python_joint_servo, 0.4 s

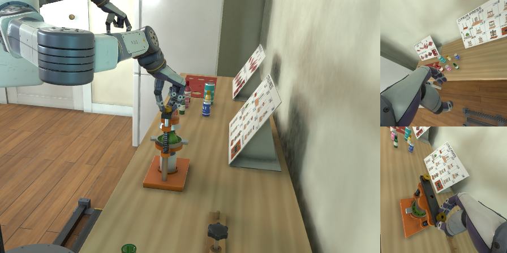R joints 101 83 -105 133 63 -60 48, 447 -294 273, -2 1 -100, 98 18 -2, 18, tips 15 29 124, 24 63 126, 6 63 125, -10 42 56, -22 42 51. L joints 100 81 -82 127 75 -78 47, 471 328 383, 0 0 -100, -100 0 0, 52, tips 15 -13 124, 24 -80 125, 7 -80 125, -10 -40 66, -21 -39 60. Torso joints 764. Base. Camera 35 -1243 636, 43 82 -38, 90 -44 7
right.servo_j([1.768, 1.451, -1.832, 2.326, 1.101, -1.039, 0.834])
right.gripper.move(0.018)
right.move_thumb(0.015, 0.029, 0.124)
right.move_index(0.024, 0.063, 0.126)
right.move_middle(0.006, 0.063, 0.125)
right.move_ring(-0.010, 0.042, 0.056)
right.move_little(-0.022, 0.042, 0.051)
left.servo_j([1.744, 1.415, -1.430, 2.215, 1.308, -1.355, 0.820])
left.gripper.move(0.052)
left.move_thumb(0.015, -0.013, 0.124)
left.move_index(0.024, -0.080, 0.125)
left.move_middle(0.007, -0.080, 0.125)
left.move_ring(-0.010, -0.040, 0.066)
left.move_little(-0.021, -0.039, 0.060)
torso.move(0.764)
base.move(0.000, 0.000, 0.000)

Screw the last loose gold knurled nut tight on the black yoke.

right.servo_j([1.701, 1.177, -1.775, 2.365, 0.931, -1.644, 1.844])
right.gripper.move(0.004)
right.move_thumb(0.019, 0.051, 0.116)
right.move_index(0.022, 0.049, 0.122)
right.move_middle(0.006, 0.054, 0.121)
right.move_ring(-0.011, 0.041, 0.057)
right.move_little(-0.021, 0.041, 0.051)
left.servo_j([1.744, 1.416, -1.431, 2.213, 1.308, -1.353, 0.818])
left.gripper.move(0.053)
